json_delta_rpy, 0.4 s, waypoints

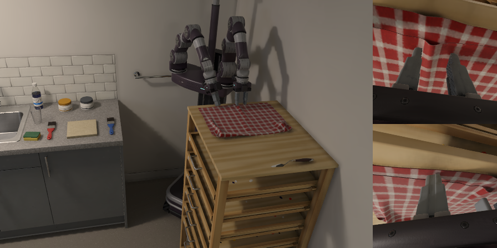R 367 288 402, 17 48 -86, -95 31 -1, 0. L 300 404 419, 13 13 -98, -71 70 0, 39. Camera 1979 1026 1334, -74 -43 -52, -53 85 5

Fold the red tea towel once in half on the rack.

{"right": {"position": {"x": -0.3, "y": 0.0, "z": -4.5}, "rotation": {"roll": 0.1, "pitch": 0.1, "yaw": 0.2}}, "left": {"position": {"x": 2.7, "y": -2.1, "z": -13.8}, "rotation": {"roll": -0.2, "pitch": 0.0, "yaw": 0.2}}}
